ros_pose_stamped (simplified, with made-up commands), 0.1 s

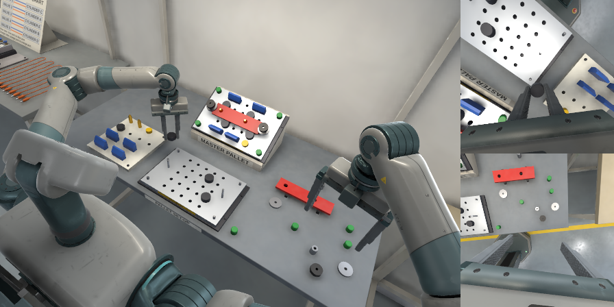R 402 -421 312, 0 0 -100, -25 -97 0, 128. L 582 229 111, 0 1 -100, -71 71 0, 35. Base. Camera -45 -347 867, 64 31 -71, 52 -85 9
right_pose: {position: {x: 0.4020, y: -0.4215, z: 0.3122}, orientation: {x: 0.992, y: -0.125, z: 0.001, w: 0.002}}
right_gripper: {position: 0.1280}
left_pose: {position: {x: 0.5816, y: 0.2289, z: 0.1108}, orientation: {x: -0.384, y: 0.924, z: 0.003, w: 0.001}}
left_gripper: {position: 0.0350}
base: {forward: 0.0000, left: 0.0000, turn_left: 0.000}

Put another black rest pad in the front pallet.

right_pose: {position: {x: 0.4019, y: -0.4214, z: 0.3122}, orientation: {x: 0.992, y: -0.125, z: 0.001, w: 0.002}}
left_pose: {position: {x: 0.5381, y: 0.1751, z: 0.1110}, orientation: {x: -0.383, y: 0.924, z: 0.001, w: -0.002}}
left_gripper: {position: 0.0000}
